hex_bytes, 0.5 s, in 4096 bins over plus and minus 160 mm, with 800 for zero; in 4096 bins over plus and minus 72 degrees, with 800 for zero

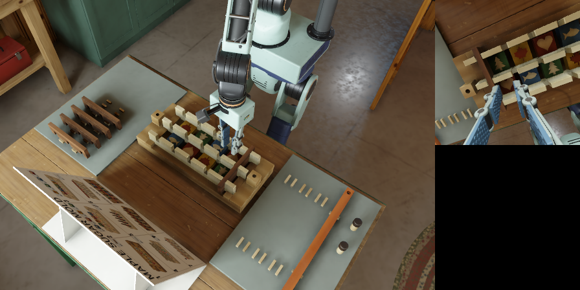R 41 866 604, 1 100 -1, -71 2 70, 26. Base. Camera 999, 1 82 57, 100 -1 0

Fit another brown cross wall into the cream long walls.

A1BD6678D7FB7F1A8DCF9800800800
